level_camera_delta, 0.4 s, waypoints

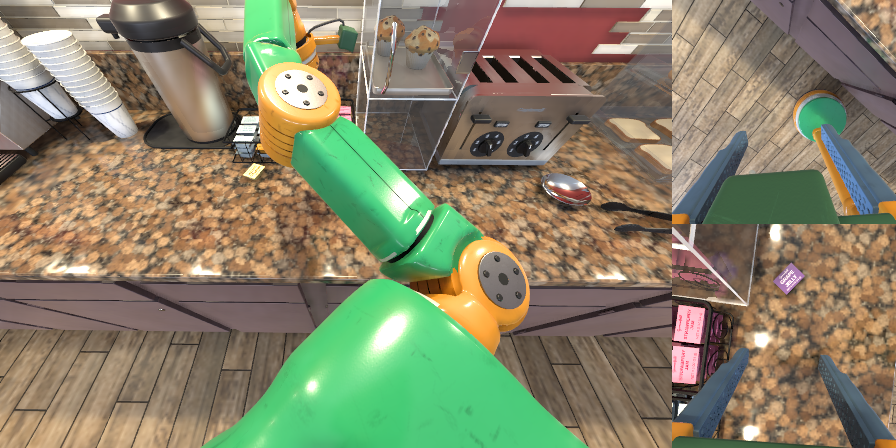R -14 286 398, 30 95 0, 3 0 -100, 76. L -385 252 -39, 0 100 0, 71 0 70, 80. Camera 433, 0 83 56, 100 0 0

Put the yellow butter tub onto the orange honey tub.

R451516516505451483495 L500500500
